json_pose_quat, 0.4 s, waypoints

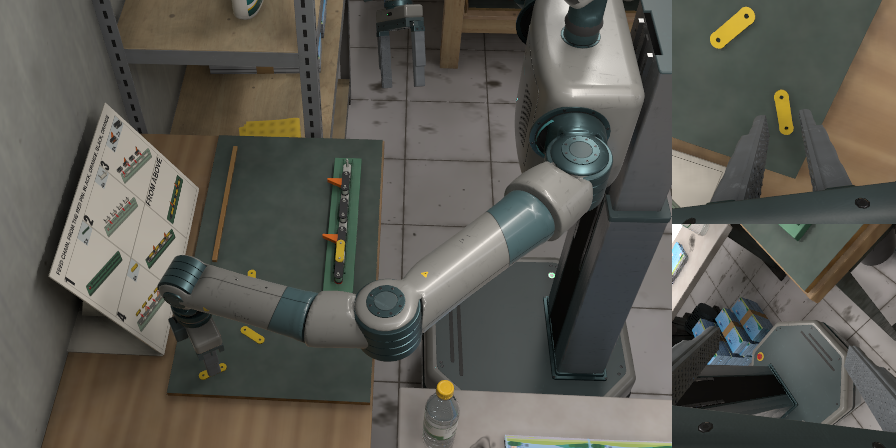R 360 -246 105, -8 68 -73, 51 -60 -61, 128. L 714 452 58, -1 0 -100, -48 88 0, 32. Base. Camera 399 1239 1496, 5 -61 -79, -100 -5 -3
{"right": {"position": [0.360, -0.246, 0.105], "rotation": [0.361, -0.893, -0.261, -0.062], "gripper": 0.128}, "left": {"position": [0.714, 0.452, 0.058], "rotation": [0.004, 0.249, -0.968, 0.001], "gripper": 0.032}, "base": [0.000, 0.000, 0.000]}

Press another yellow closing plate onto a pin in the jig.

{"right": {"position": [0.359, -0.247, 0.105], "rotation": [0.360, -0.893, -0.262, -0.062]}, "left": {"position": [0.714, 0.453, 0.044], "rotation": [0.000, 0.249, -0.968, -0.001]}}
